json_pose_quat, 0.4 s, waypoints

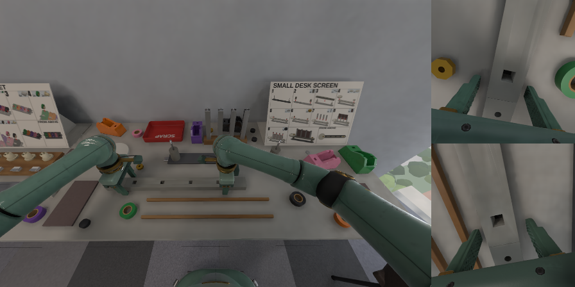R 440 -35 20, 0 0 -100, 100 1 0, 68. L 437 346 20, -1 0 -100, -100 -1 1, 68. Base. Head 0 47. Camera 164 0 548, 68 0 -73, 0 -100 0
{"right": {"position": [0.440, -0.035, 0.020], "rotation": [0.000, -0.703, -0.711, 0.002], "gripper": 0.068}, "left": {"position": [0.437, 0.346, 0.020], "rotation": [0.003, 0.709, -0.705, -0.002], "gripper": 0.068}, "base": [0.000, 0.000, 0.000], "head": [0.001, 0.821]}

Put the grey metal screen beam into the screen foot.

{"right": {"position": [0.440, -0.036, 0.020], "rotation": [-0.001, -0.703, -0.711, 0.001], "gripper": 0.028}, "left": {"rotation": [0.002, 0.709, -0.705, -0.001], "gripper": 0.028}}
